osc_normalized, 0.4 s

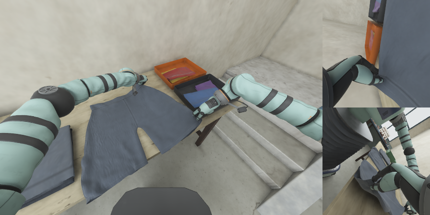R 451 -168 909, 10 23 -97, -42 89 17, 0, tips 11 34 105, 20 42 105, 1 42 107. L 753 131 868, 49 28 -83, -60 79 -9, 0, tips 12 -32 106, 18 -43 106, 3 -41 107. Base. Head 0 40. Camera 169 -1 1320, 64 0 -77, 0 -100 0

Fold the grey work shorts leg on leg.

[-0.098, 0.140, 0.307, -0.055, -0.026, -0.014, 0.99, 0.000, 0.000, 0.000, 0.000, 0.000, 0.000, 0.000, 0.000, 0.000, -0.046, 0.092, 0.165, -0.057, -0.024, -0.037, 1.00, 0.002, -0.015, -0.007, -0.001, 0.011, -0.001, 0.000, 0.013, -0.003, 0.000, 0.000, 0.000, 0.000, 0.000]
